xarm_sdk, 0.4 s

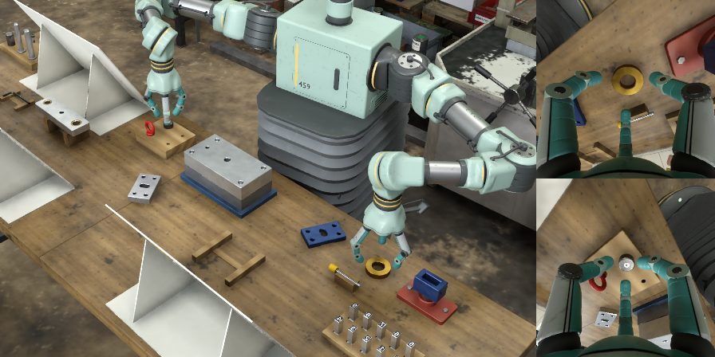R 270 -385 70, 0 -1 -100, -23 97 -1, 39, tips 0 -28 147, 24 14 147, -24 14 147. L 394 351 52, 0 0 -100, 15 99 0, 76, tips 0 46 146, 40 -23 147, -40 -23 147. Camera 1532 830 1243, -64 -44 -63, -57 82 1
right.set_servo_cartesian([270.0, -385.2, 69.6, -179.7, -0.2, -166.8])
right.set_gripper_position(235)
right.move_thumb(0.0, -27.9, 146.7)
right.move_index(23.6, 14.0, 146.6)
right.move_middle(-24.0, 13.6, 146.8)
left.set_servo_cartesian([394.2, 351.2, 51.6, -180.0, 0.0, 171.2])
left.set_gripper_position(454)
left.move_thumb(0.0, 45.7, 146.5)
left.move_index(40.0, -22.8, 146.9)
left.move_middle(-39.9, -22.9, 146.8)

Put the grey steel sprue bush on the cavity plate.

right.set_servo_cartesian([270.3, -384.6, 64.5, -179.7, -0.2, -166.3])
right.set_gripper_position(238)
right.move_thumb(0.0, -28.4, 146.4)
right.move_index(23.9, 14.1, 146.7)
right.move_middle(-24.7, 13.6, 146.7)
left.set_servo_cartesian([394.2, 350.9, 51.5, -180.0, 0.0, 171.2])
left.set_gripper_position(455)
left.move_thumb(0.0, 45.9, 146.5)
left.move_index(40.2, -23.1, 147.0)
left.move_middle(-40.4, -22.8, 146.8)
